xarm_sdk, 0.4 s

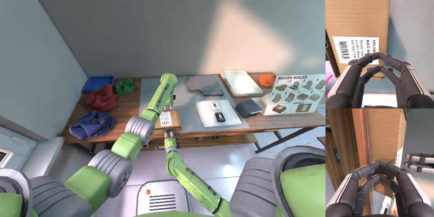R 439 -64 37, 90 3 -44, 44 1 90, 0, tips 18 -6 146, 18 4 146, -18 5 147, -18 -5 147. L 597 -74 97, 0 0 -100, 100 3 0, 0, tips 18 4 146, 18 -6 146, -18 -4 146, -18 6 146. Base. Head -4 52. Camera 108 -7 738, 61 -4 -79, -7 -100 0
right.set_servo_cartesian([439.0, -64.4, 37.0, 116.0, -0.1, 91.8])
right.set_gripper_position(0)
right.move_thumb(18.5, -6.0, 146.1)
right.move_index(18.4, 3.6, 146.4)
right.move_middle(-18.4, 4.7, 146.7)
right.move_ring(-18.4, -4.9, 146.8)
left.set_servo_cartesian([597.1, -73.6, 97.3, 180.0, -0.1, 91.5])
left.set_gripper_position(0)
left.move_thumb(18.3, 3.7, 145.8)
left.move_index(18.4, -5.8, 146.1)
left.move_middle(-18.4, -3.8, 145.8)
left.move_ring(-18.4, 5.8, 145.6)
base.move(0.0, 0.0, 0.0)
head.move(-4.1, 52.0)

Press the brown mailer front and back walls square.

right.set_servo_cartesian([453.8, -63.8, 35.4, 116.0, -0.1, 91.8])
right.move_thumb(18.5, 15.5, 134.0)
right.move_index(18.4, -27.4, 126.0)
right.move_middle(-18.4, -27.0, 125.5)
right.move_ring(-18.4, 27.2, 125.4)
left.set_servo_cartesian([597.2, -73.6, 97.2, 180.0, -0.1, 91.5])
left.move_thumb(18.3, -17.7, 133.0)
left.move_index(18.4, 25.7, 126.8)
left.move_middle(-18.4, 26.3, 126.5)
left.move_ring(-18.4, -23.8, 126.9)
base.move(0.1, 0.0, 0.0)
